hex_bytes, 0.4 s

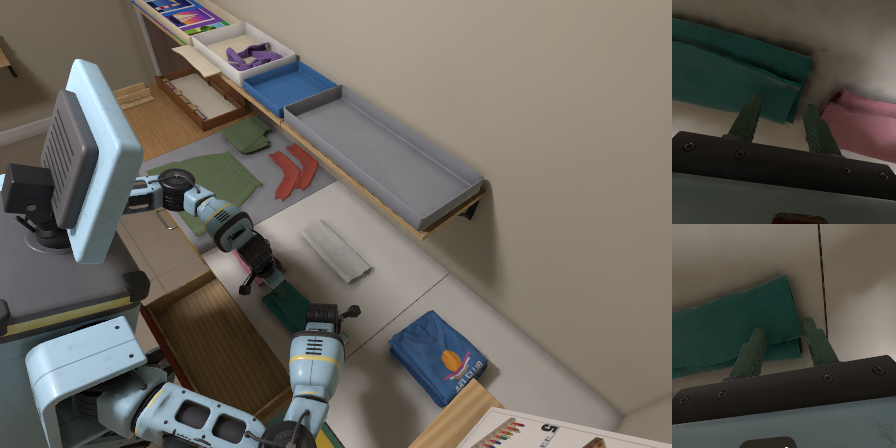R 18 1022 460, 10 98 17, 67 6 -74, 46. L -149 1026 630, 18 98 8, -69 7 72, 49. Base. Camera 1831, 3 75 66, 100 -3 0

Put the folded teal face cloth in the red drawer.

80A83A9108A87C47AB95C8088348D68908158038EB800800800
